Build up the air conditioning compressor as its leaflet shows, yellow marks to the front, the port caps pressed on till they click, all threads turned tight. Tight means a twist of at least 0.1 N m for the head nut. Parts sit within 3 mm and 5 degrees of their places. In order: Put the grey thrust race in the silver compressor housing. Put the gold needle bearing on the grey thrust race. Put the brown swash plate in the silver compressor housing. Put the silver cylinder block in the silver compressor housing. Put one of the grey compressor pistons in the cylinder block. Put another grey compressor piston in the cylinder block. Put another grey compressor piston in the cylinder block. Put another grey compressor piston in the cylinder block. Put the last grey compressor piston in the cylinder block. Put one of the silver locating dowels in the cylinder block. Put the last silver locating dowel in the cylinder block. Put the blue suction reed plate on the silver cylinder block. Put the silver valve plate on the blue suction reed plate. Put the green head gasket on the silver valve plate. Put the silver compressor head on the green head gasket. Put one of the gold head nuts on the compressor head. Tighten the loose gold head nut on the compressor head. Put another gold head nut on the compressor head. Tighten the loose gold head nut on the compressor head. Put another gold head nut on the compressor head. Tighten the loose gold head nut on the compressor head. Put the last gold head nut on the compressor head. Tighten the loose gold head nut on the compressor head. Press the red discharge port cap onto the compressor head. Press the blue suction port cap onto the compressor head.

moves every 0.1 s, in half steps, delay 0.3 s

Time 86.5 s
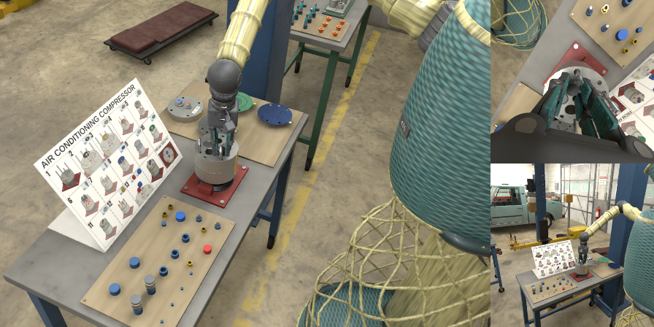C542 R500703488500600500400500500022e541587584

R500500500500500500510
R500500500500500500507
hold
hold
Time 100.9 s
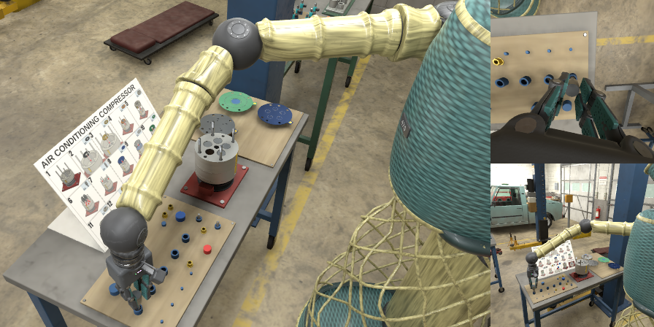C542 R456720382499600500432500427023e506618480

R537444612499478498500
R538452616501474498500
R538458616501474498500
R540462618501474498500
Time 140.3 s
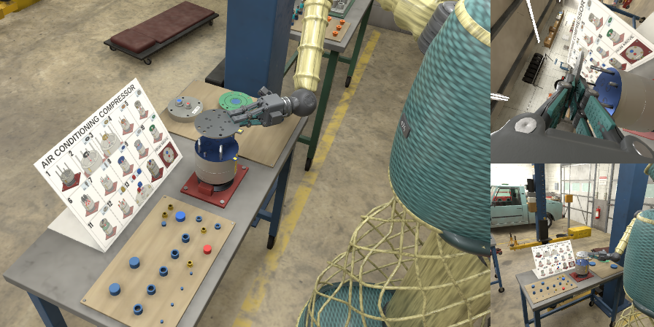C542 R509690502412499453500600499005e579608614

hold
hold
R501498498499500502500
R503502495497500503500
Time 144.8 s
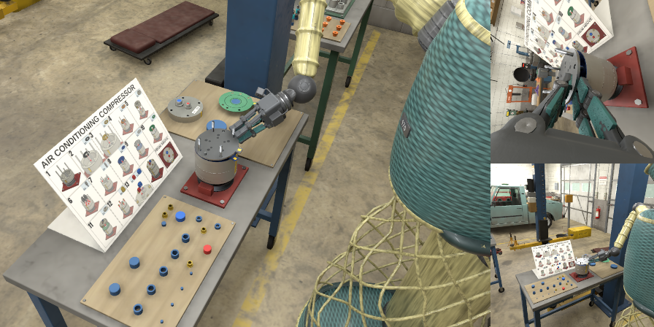C542 R512702502423545455539589523014e574590610

R513498509510500483500
R514494507507500488500e481442468
R512492505506500490500e480448466
Re485464477
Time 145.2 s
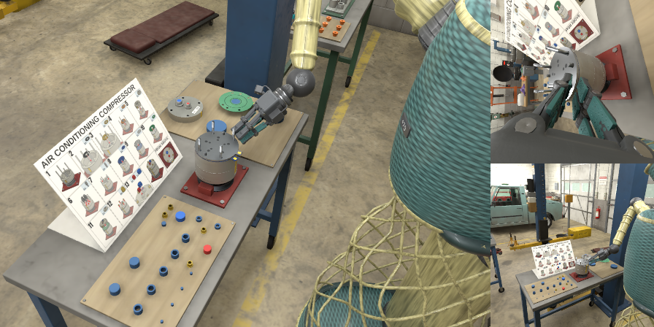C542 R514703503430559460551581529013e568579603

R502498499
R502500499
hold
R502498499
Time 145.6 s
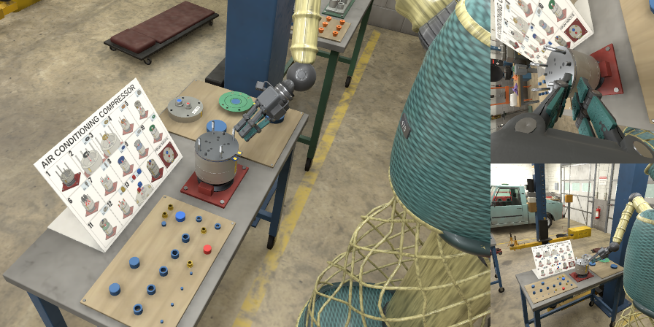C542 R516702504433564462555577532013e565569598

R509492502
R515486508e507472494
R520482530501498498500e523454494
R523486554505494495500e555452512
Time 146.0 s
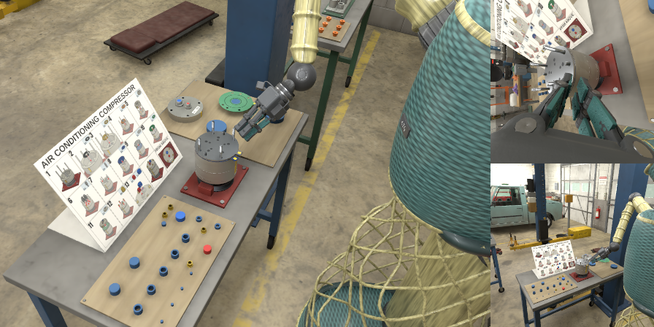C542 R517702505433564462555577532013e564568597

R524500581512484491500
R523516601521476484500
R521526608525472479500
R518532603527470478500
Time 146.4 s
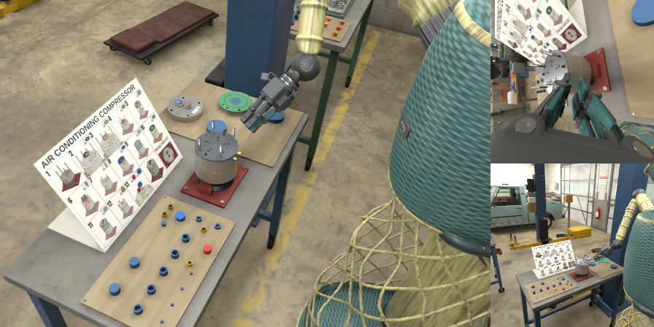C542 R522699513436567461556575536013e572561598

R517534601530468481500
R517536601533468483500
R517538601533468485500
R515540600536466486500
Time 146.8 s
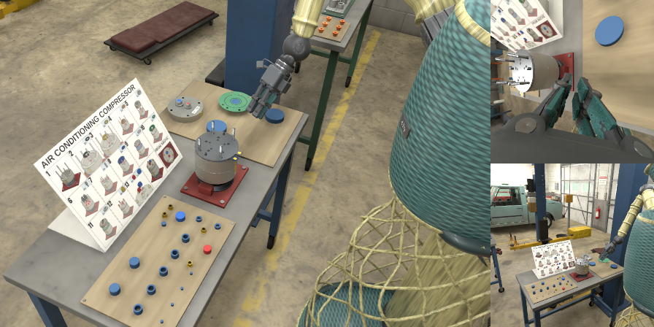C542 R527706539458583463553556564013e585550600

R515540600537466490500
R513540600537468492500
R512540596536468494500e405494433
R511540594534468497500e389504420
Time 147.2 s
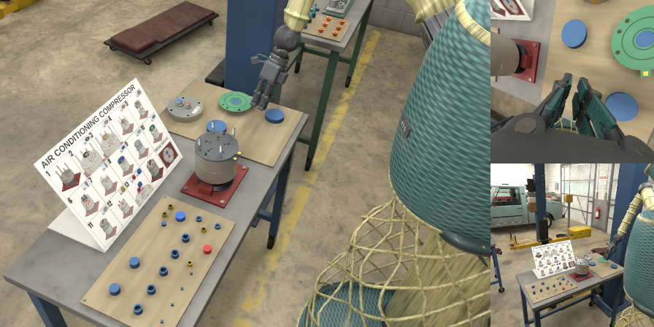C542 R530714559472593475540535584013e582547597

R510536584531472500500e383514412
R508530568527476501500
R504520546519484503500
R503512526511490501500
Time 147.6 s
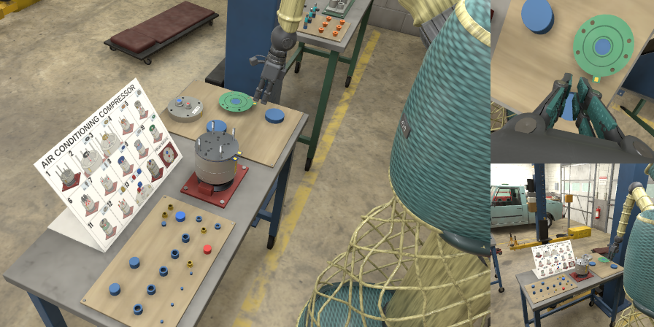C542 R533723580478597492519512597013e564547585

R503506512506494500500
hold
R500500500
hold
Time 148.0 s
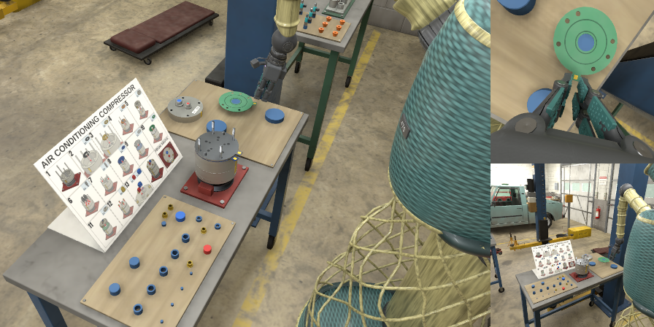C542 R534727589478597501509501600013e549551573

R500498500500500500517
hold
hold
hold
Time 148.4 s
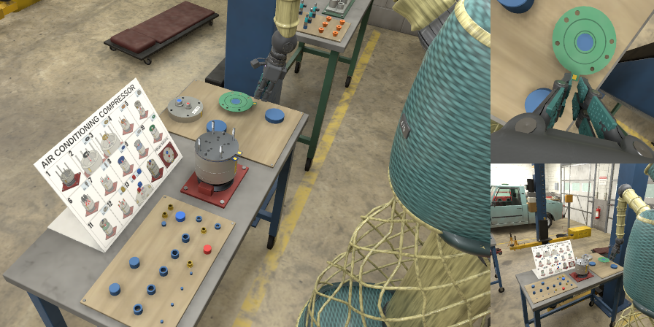C542 R534727589478597502508500600013e546551571

R499502498
R502510499
R502520499
R498534501500502500500
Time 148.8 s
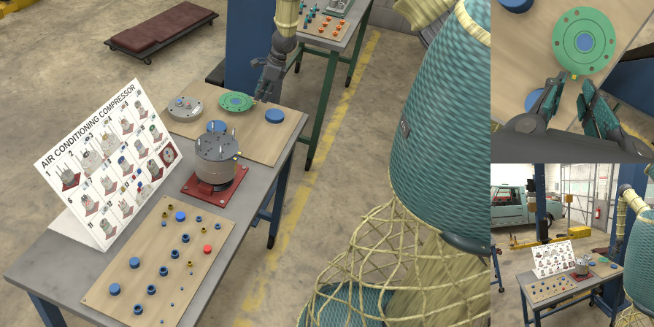C542 R534727590478597502508500600030e547551572

R496542501
R496534499
R496520499
R499508498
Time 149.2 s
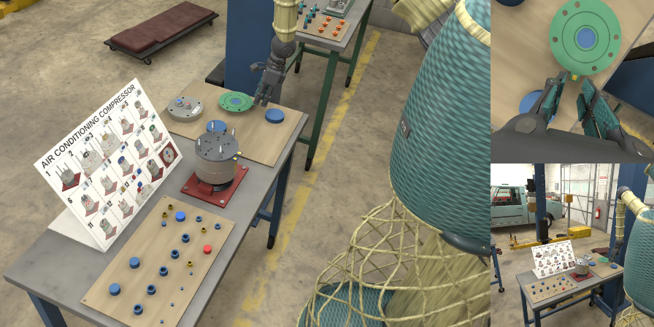C542 R534733590478597502509500600030e544556571

hold
hold
R500500500500500500470
R500500500
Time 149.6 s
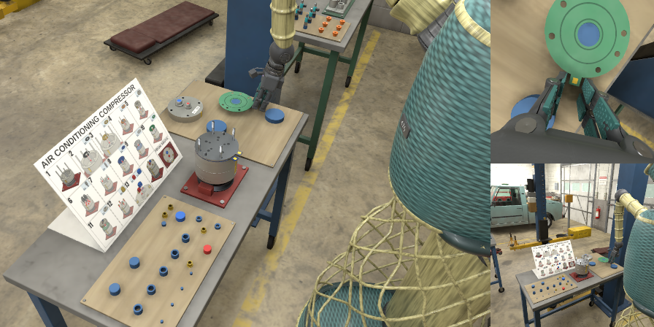C542 R533737590478597502509500600030e540562571

hold
hold
hold
hold
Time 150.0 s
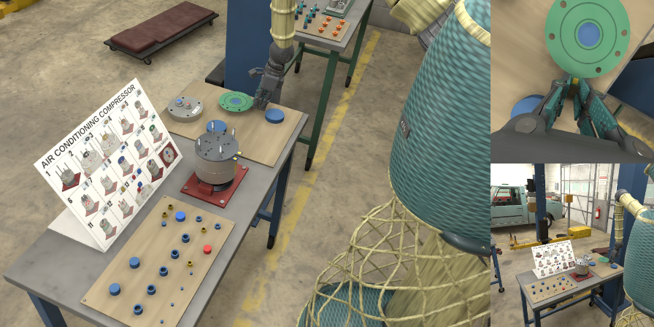C542 R533737590478597502509500600017e540562571

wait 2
R499488498
R499474498
R500450494
R500430485
R497414466
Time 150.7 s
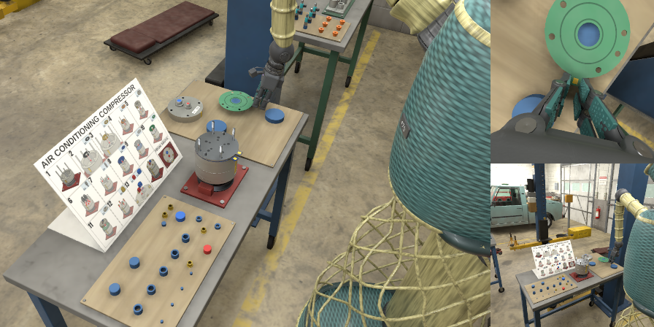C542 R533735590478598502509500600017e542559571

R493410442e524412450
R487414423e512416428
R484424411e502428415
R486436402501498502500e493438406
